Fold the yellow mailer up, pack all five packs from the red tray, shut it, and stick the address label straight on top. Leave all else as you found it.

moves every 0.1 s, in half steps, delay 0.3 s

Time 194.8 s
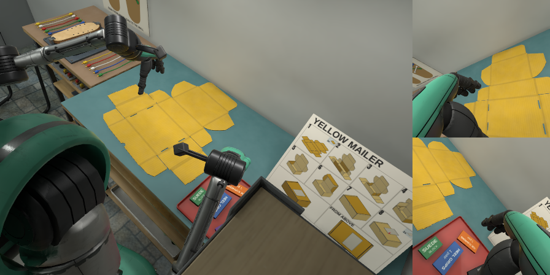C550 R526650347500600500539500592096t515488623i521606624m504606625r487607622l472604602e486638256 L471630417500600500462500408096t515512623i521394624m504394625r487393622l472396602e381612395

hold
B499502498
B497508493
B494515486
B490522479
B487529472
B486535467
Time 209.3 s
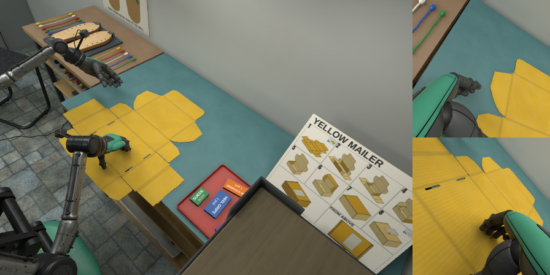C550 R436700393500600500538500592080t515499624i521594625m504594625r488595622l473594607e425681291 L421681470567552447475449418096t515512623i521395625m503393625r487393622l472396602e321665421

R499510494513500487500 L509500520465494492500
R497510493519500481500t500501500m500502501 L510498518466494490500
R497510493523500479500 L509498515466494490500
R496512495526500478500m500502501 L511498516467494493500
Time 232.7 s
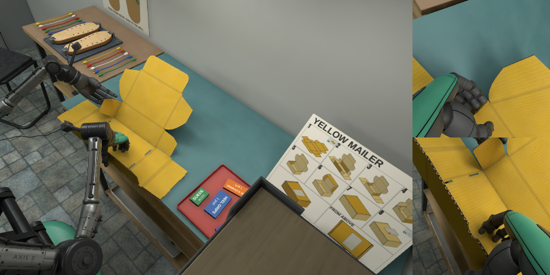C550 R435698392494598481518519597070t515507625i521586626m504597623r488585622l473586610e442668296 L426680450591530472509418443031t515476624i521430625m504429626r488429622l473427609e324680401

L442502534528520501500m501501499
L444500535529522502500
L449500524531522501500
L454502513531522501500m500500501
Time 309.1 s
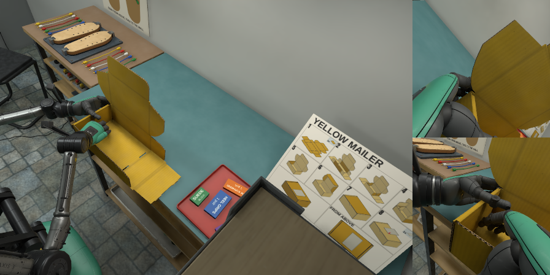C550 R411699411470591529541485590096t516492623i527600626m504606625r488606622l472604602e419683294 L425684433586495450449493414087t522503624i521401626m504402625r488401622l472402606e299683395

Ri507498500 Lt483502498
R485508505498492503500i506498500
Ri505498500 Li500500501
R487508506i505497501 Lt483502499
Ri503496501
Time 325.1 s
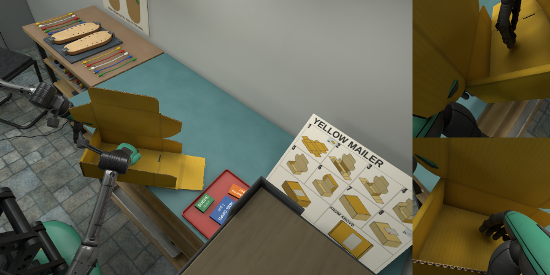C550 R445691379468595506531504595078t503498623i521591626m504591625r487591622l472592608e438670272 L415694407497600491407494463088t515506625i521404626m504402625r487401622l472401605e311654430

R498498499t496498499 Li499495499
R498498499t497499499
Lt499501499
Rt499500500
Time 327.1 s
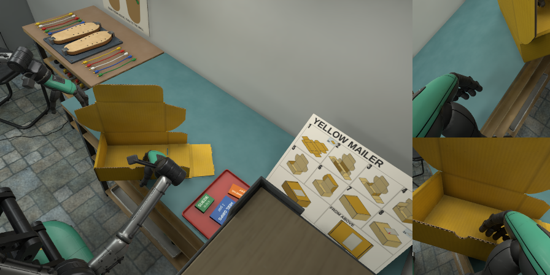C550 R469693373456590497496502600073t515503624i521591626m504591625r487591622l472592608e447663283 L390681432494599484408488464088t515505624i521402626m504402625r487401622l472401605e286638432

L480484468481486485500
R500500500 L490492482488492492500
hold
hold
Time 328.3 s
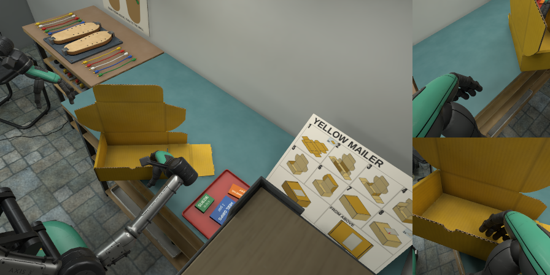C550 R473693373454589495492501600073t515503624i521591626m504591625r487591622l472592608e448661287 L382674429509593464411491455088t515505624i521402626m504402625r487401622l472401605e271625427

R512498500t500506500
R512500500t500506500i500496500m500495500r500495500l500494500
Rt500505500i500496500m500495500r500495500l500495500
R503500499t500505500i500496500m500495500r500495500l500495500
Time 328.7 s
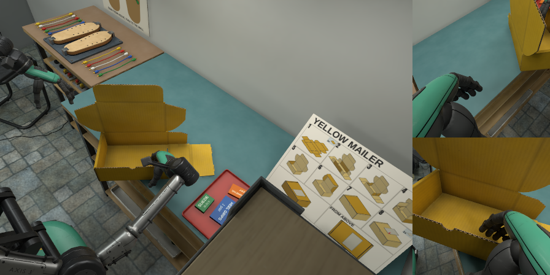C550 R474693373454589495491501600069t515505624i521590626m504589625r487590622l473590609e448661288 L382674429509593464411491455088t515505624i521402626m504402625r487401622l472401605e271625427

Rt500504500i500496500m500495500r500495500l500495500
Rt500504500i500495500m500495500r500495500l500495500
Rt500504500i500495500m500495500r500495500l500495500
Rt500504500i500495500m500495500r500495500l500495500
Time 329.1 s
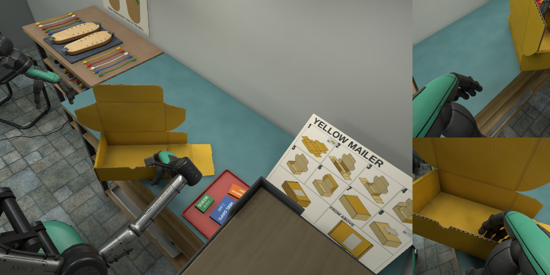C550 R476693373454589495491501600056t515512624i521584625m504582625r487583622l473583609e449660289 L382674429509593464411491455088t515505624i521402626m504402625r487401622l472401605e271625427

Rt500504500i500495500m500495500r500495500l500495500
R496500502t500504500i500495500m500495500r500495500l500495500
R479500508500506500500t500504500i500495500m500495500r500494500l500495500
R459500516500512500500t500503500i500495500m500496500r500495500l500495500
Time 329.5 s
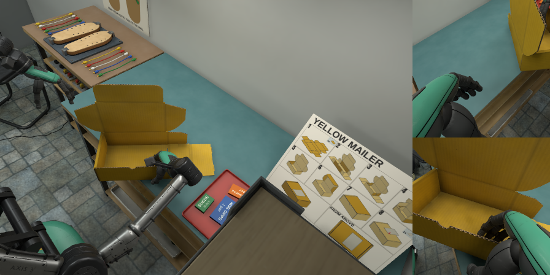C550 R476693373454589495491501600046t515517624i521579626m504576625r487577622l473576609e449660289 L382674429509593464411491455088t515505624i521402626m504402625r487401622l472401605e271625427

R449500520500516500500t500504500i500495500m500496500r500494500l500495500
R447498520500520500500t500504500i500494500m500496500r500494500l500495500
R447498516500524500500t500504500i500494500m500496500r500494500l500495500
R450500511500526500500t500499500i500494500m500496500r500494500l500495500
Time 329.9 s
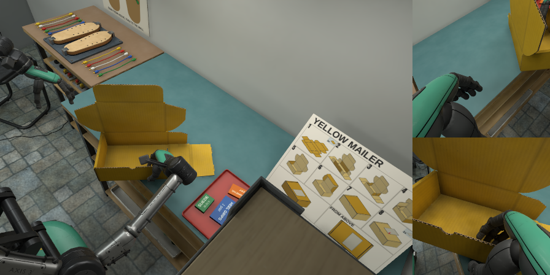C550 R471693375454589496495502600035t515521624i521572626m504570625r487570622l472570609e447662287 L382674429509593464411491455088t515505624i521402626m504402625r487401622l472401605e271625427

R450500508500528500500i500494500m500496500r500494500l500495500
R450498508500528500500i500494500m500496500r500494500l500495500
R451498509502528501500i500494500m500495500r500494500l500495500
R453498510502528501500i500494500m500495500r500494500l500495500
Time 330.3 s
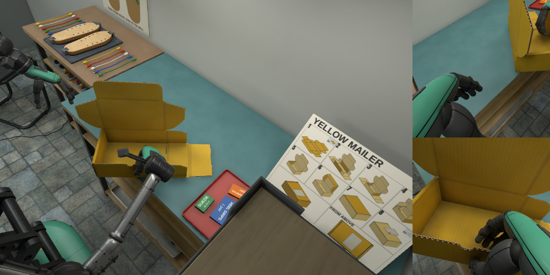C550 R460693379455589504512502599026t515524624i521565626m504565625r487563622l472564609e443667280 L382674429509593464411491455088t515505624i521402626m504402625r487401622l472401605e271625427

R460500507500528500500i500494500m500495500r500494500l500495500
R465502506500526500500i500494500m500495500l500496500
R467502503500524500500i500494499m500495500l501500500
R466500502500526500500m500495500
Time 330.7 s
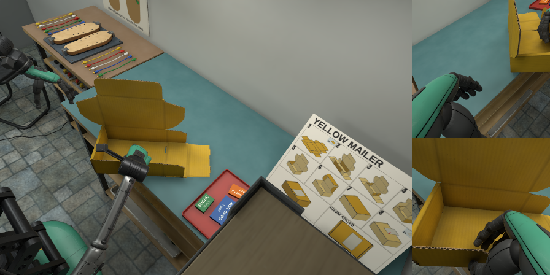C550 R450693381456589514533501594022t514522624i521558626m504560625r487555622l472557609e438670273 L382674429509593464411491455088t515505624i521402626m504402625r487401622l472401605e271625427

R466500502500526500500t501504500i500499500m500498500r500499500l500499500
R467500503500526500500t502516498i500494498m500499499r500497500l500499500
R468500506500526500500t503527493i499488495m500496497l500498499
R471500505500524500500t504534488i499484492m500494496r501495498l500497499
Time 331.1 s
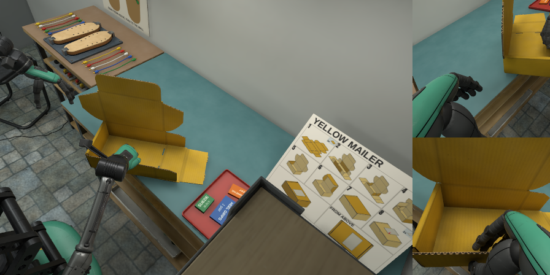C550 R443693382460589522551501586016t514521624i521551625m504553625r487551622l473556609e434673270 L382674429509593464411491455088t515505624i521402626m504402625r487401622l472401605e271625427

R482500503500514500500t503527489i499489494r501493497
Rt503526489i499484492m500494498l500499500
Ri499483492
Rt503527489i499482491m501494498 L500500500
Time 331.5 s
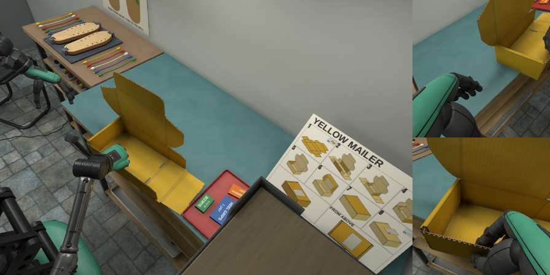C550 R436693384465589530566501575000t516534623i520546624m504549623r487550623l473554609e428677270 L382674429509593464411491455088t515505624i521402626m504402625r487401622l472401605e271625427

R498500503500502500500i498483491m501495498
R485500516
R473500530500504500500
R466500538
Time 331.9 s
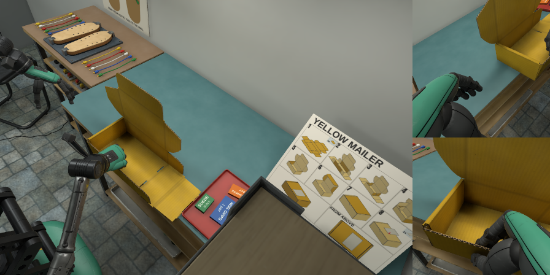C550 R435693384466589530567501574000t516533623i521545624m504547623r487549622l473553609e427677270 L382674429509593464411491455088t515505624i521402626m504402625r487401622l472401605e271625427

R465500537500504500500
R466500535500504500500
R468498534498504499500t502528488r501499500
R467496536500504500500
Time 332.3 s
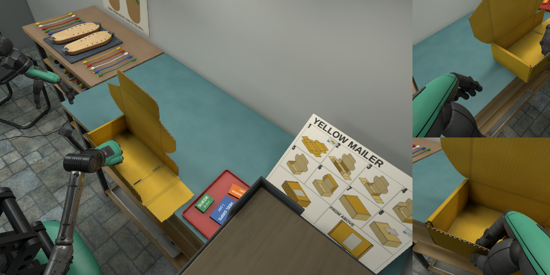C550 R431693389466589531569501572000t516533623i521545624m504547623r487547621l473553609e425680276 L382674429509593465411491455088t515505624i521402626m504402625r487401622l472401605e271625427

R468496534500504500500
R480498520
R493498507
hold
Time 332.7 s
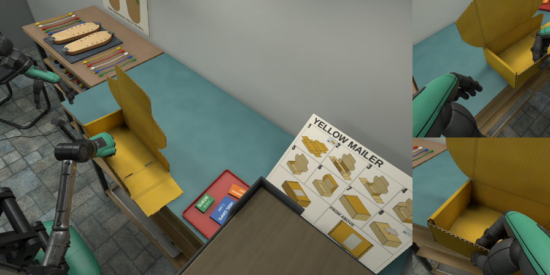C550 R424693397468589532571501570000t516533623i521545624m504546623r488546622l473553609e422683285 L382674429509593465411491455088t515505624i521402626m504402625r487401622l472401605e271625427

hold
R499498497500502500500t501521493i498486493m500497499r500499500
R497498493500504500500t500508498i499495498m500499500r500499500
R495496492500504500500t500499500i500501500m500501500r500501500
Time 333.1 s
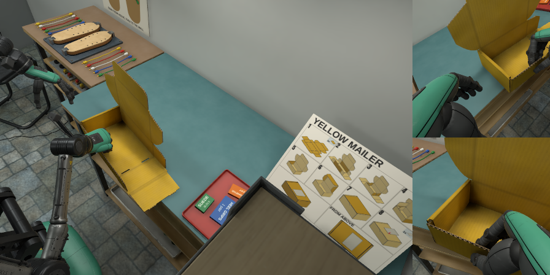C550 R421692400468589532572501569000t516533623i521545624m504547623r488547622l473553609e420683288 L382674429509593464411491455088t515505624i521402626m504402625r487401622l472401605e271625427

R494494491500504500500l500502500
R495494492500504500500t500499499i500502500m500502499r500503500l500503500
R500494488499504502500t500499499i500504501m500503500r500503500l500504500 L504498498
R526494467t500497500i500505500m500508501r500507500l500506500 L526498488500504500500
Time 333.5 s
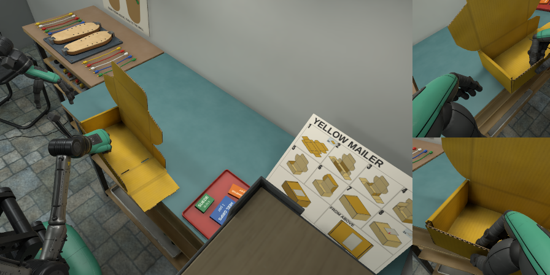C550 R421692399469589533574501568000t516532624i521546624m504547624r488547622l473553609e420684287 L382674429509593464411491455088t515505624i521402626m504402625r487401622l472401605e271625427

R552494441t500491500i501523500m500512501r500515501l500509500 L552496478501506498500
R567498424503500499500t499486500i500526500m500516501r500518500l500513501 L568494472502508501500e567556526
R569500421506500502500t499484500i500525501m500518501r500518500l499517501 L572492470502508501500
R566500423512500503500t500483500i500521501m500519501r500517499l499518500 L580492468503510499500
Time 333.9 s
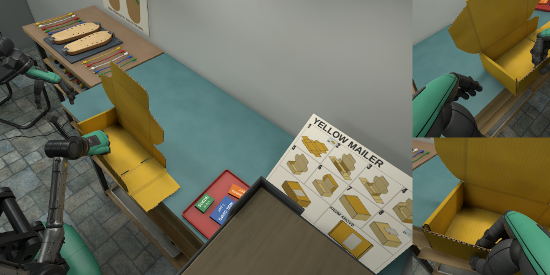C550 R422691395469589534575501566005t516528624i520546624m504551623r488551622l473557609e420683284 L384674428508593464411491456088t515505624i521402626m504402625r487401622l472401605e273627428

R560498429518500502500t500483501i500519501m500520502r500519500l499520499 L584496466504512500500
R542498449515500502500i500515501m500517501l500515498 L572502461510514504500
R524500473509500501500t500495500i500508500m500512500r500512500 L556510460516516508500
R511502490t500501500 L541518462522516510500
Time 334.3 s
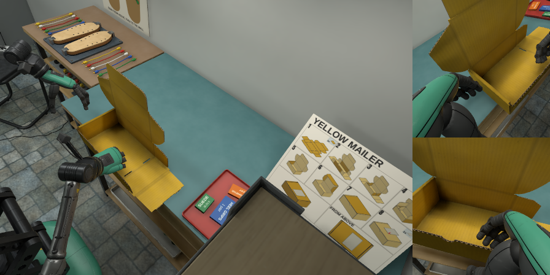C550 R436691379468587538576499565048t515511624i521576625m504572625r488573622l472577610e423678264 L399673421506593465408491462088t515505624i521402626m504402625r487401622l472401605e290639433

Rt500503500 L533522464526518512500
L530520464526518512500
L530522464526518512500
L523536467521516508500
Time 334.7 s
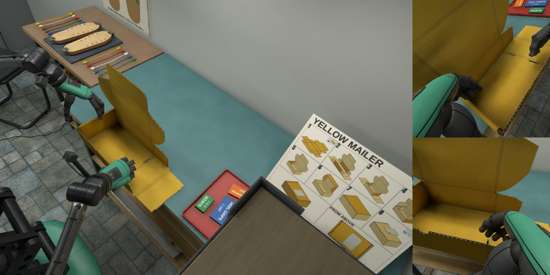C550 R443690372468584545575494565075t515501624i521591625m504590625r488590622l472591608e421673253 L412675413497597475405490472088t515505624i521402626m504402625r487401622l472401605e308645434

L518554471515512507500
L514576483
R500498500 L511588490e504526486
L507566497501500498500
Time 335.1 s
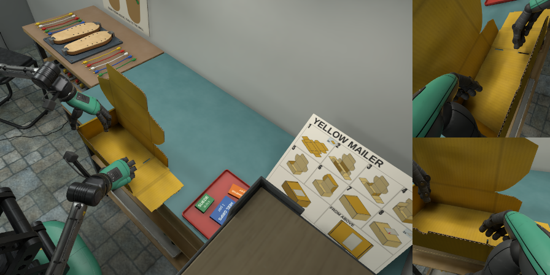C550 R443690372468584545576494565073t515502625i521591625m504591625r488591622l472591608e421673253 L418681407487599494403486482088t515505624i521402626m504402625r487401622l472401605e321647433

L503536499
L500520500
L500520500500500500500
hold
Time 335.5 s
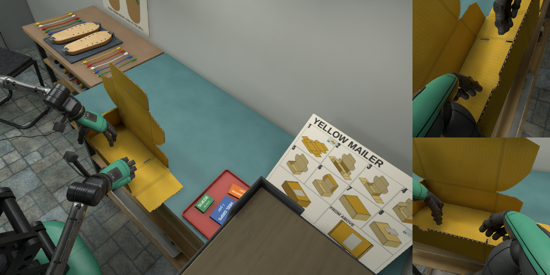C550 R443690372468584545576494565073t515503625i521591625m504591625r488591622l472591608e421673253 L420697404485599497402484484088t515505624i521402626m504402625r487401622l472401605e323652430

L497516501m501498501
Lt501499501m501497501
hold
Li499499500
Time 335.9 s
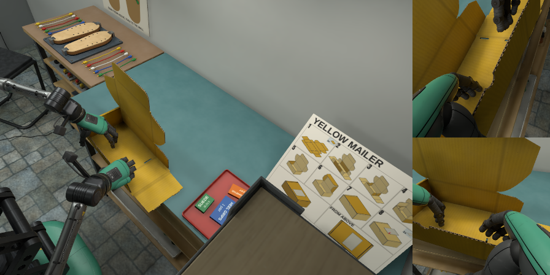C550 R442690371468584545576494565073t515503625i521591625m504591625r488591622l472591608e421673253 L421699404487599498402487484088t515505624i521402626m503403624r487401622l472401605e323653429

Lm501496501
hold
R503500502 Lt499498500m501495501
Li499499499m501495502
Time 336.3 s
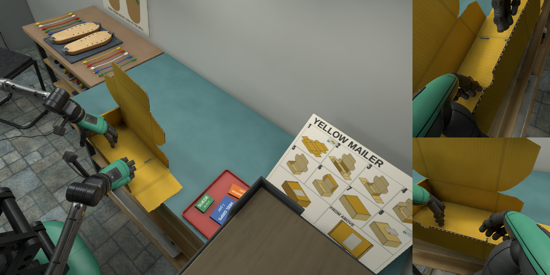C550 R442690371468584545576494565073t515503625i521591625m504591625r488591622l472591608e421673253 L420699404488599498402488484089t516506625i521402626m504403624r487401622l472401605e322653429

R503502502 Lt499498500
Li500500499m502494502
Li501500500
R524500492505498503500 L497518501m501493501
R567502474517494506500 L494522501m501492501
R592500471523494508500 L494524501
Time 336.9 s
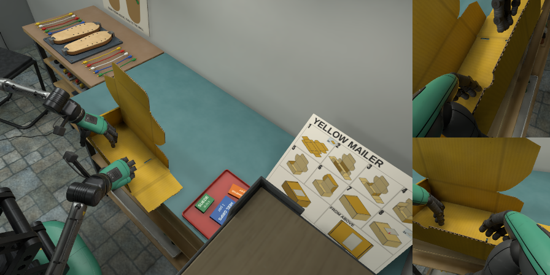C550 R443690371468584545576494565073t515503625i521591625m504591625r488591622l472591608e422673253 L421699404488599499402488484087t515504625i520401625m504404625r487401622l472401605e322653429

R594496487522496507500 L494526501m501492501
R578496519510498506500 Lt499500500m501491501
R555500552498500511500
R527504572489500514500
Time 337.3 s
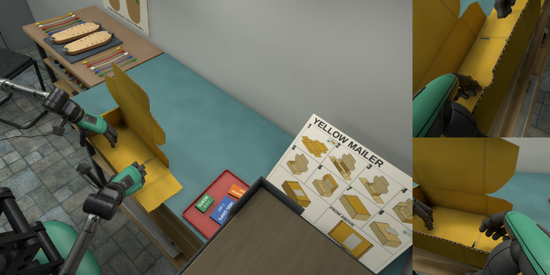C550 R453690367464578552574490567073t515503625i521591625m504591625r488591622l472591608e424667247 L420699404489599499402489484087t515504625i521401625m504403625r487401622l472401605e322653430

R503506578483500515500 L496526502
R481508574483502515500t501503500 Lm500490501
R465510566487502513500t501503500 L494526501
R451510551491502511500
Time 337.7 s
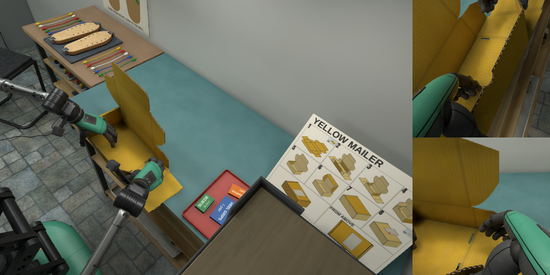C550 R465689376457574552573495568075t515501624i521591625m504591625r488591622l472591608e433668258 L420699404490599499402490484087t514504624i521401625m505403625r487401622l472401605e321653430

R440510535491502511500t502502500 Lm500489501
R449508520492500509500 Lt500501500
R475502510 Lm500489501
R515500488501500498500t501499500 Lt501500500m500488501
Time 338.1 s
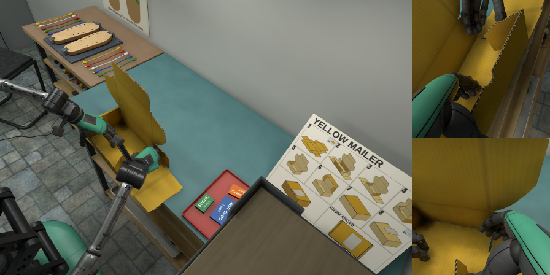C550 R458691389450574545573509567072t514504624i521591625m504591625r488591622l472591608e436672272 L420699404490599499402490484087t514504624i521401625m504403625r487401622l472401605e321653429

R552500460504500493500t501498500
R579500436508500491500
R587498430510500492500
R592494438505500496500t500499500
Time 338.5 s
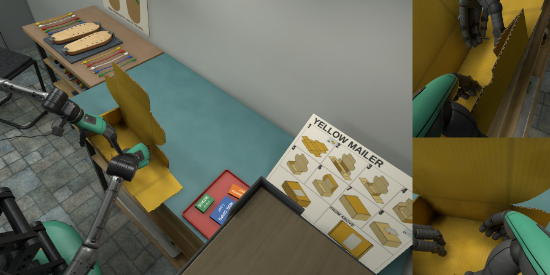C550 R450692391447573542573514567071t515505624i521591625m504591625r488591622l472591608e435673274 L420699404490599499402490484089t514505624i521401625m504402625r487401622l472401605e321654430

R595488452495500504500t499499500
R595486473489500510500 Lm500488500
R590486500488500511500
R557492534491500511500 Lm499487500
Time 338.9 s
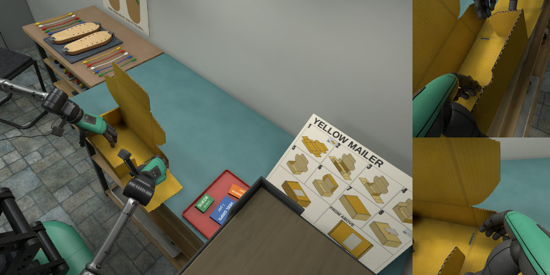C550 R469690376452574547574506568072t516503624i521591625m504591625r488591622l472591608e437667262 L420699404490599499402490484088t515505624i521401625m504402625r487401622l472401605e321653430

R506502565494500506500
R464508560498502499500
R442506520504502493500
R434506489509502489500
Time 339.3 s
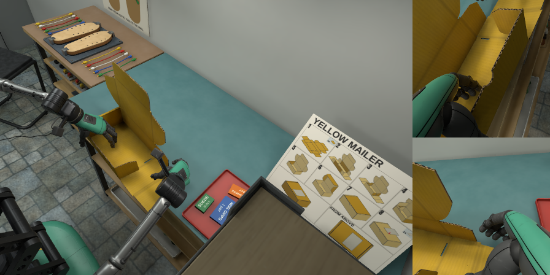C550 R485687375445573541572516567073t515503624i521591625m504591625r488591622l472591608e444663271 L420699404490599499402490484088t515505624i521401625m504402625r487401622l472401605e321653430

R431508482513500487500 Lm499486501
R431510494512498489500
R430510510510498492500
R436508530506500494500i501497500
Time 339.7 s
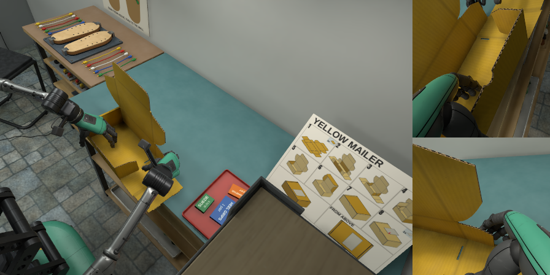C550 R477688381448574543573513567073t515503624i521591625m504591625r488591622l472591608e441666270 L420699404490599499402490484088t515505624i521401625m504402625r487401622l472401605e321653430

R445506545 Lm500486500
R461504561
R479506570t502500500i501499501 Lm500485500
R493506560
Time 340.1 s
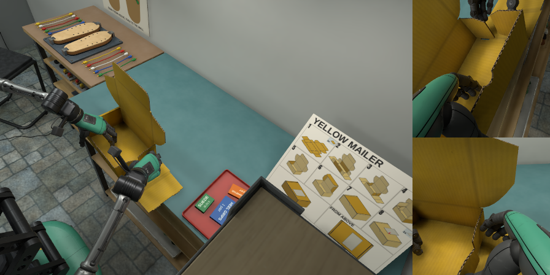C550 R460690382455575549574501567074t514503624i520592625m504591625r488591622l472591608e435669263 L420699404490599499402490484088t515505624i521401625m504402626r487401622l472401605e321653430

R499504531
R516502489i500501500
R542500449t501499500 Lm500485499
R560498424m500501500
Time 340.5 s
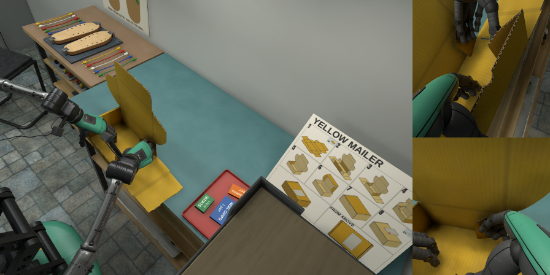C550 R454690394455574549574501567071t515503624i521590626m504590625r488591622l472591608e434673274 L420699404490599499402490484088t515505624i521401625m504402626r487401622l472401605e321653430

R562496418t500499500
R546498439
R524500473
hold
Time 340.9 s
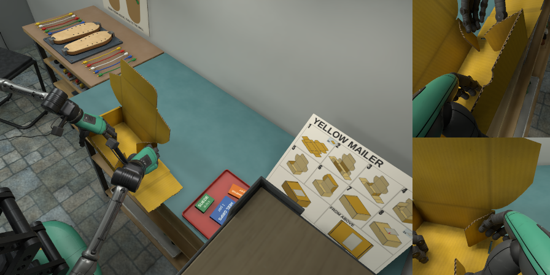C550 R460690385455575549574500567072t516503624i521590626m504591625r488591622l472591608e435670266 L420699404490599499402490484088t515505624i521401625m504401625r487401622l472401605e321653430

hold
Lm499485500
hold
hold
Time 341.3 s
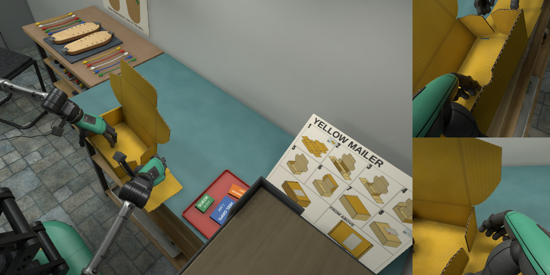C550 R466689376455574549574500567073t516503624i521590626m504591625r488591622l472591608e436666259 L420699404490599499402490484088t515505624i521401625m504401625r487401622l472401605e321653430

R505506503
hold
hold
hold
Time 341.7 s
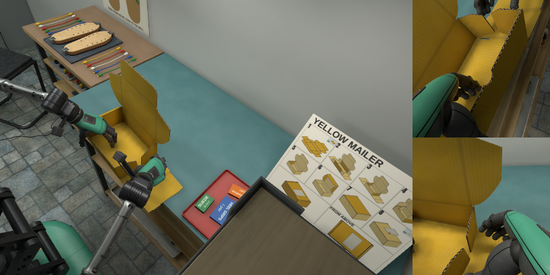C550 R466689376455574549574500567073t516503624i521590626m504591625r488591622l472591608e436666260 L420699404490599499402490484088t515505624i521401625m504401625r487401622l472401605e321653430

R520502480514502497500t499495500i500506500m500506500r500506500l500505499
R535500456527504491500t499489500i500512500m500511500r500511500l500509497 L498528503
R541502443531506489500t500486499i500514498m500514500r500513500l500511495
R540502445531506489500m500510500r500510499l500508496 L496528502
R539500447531506489500
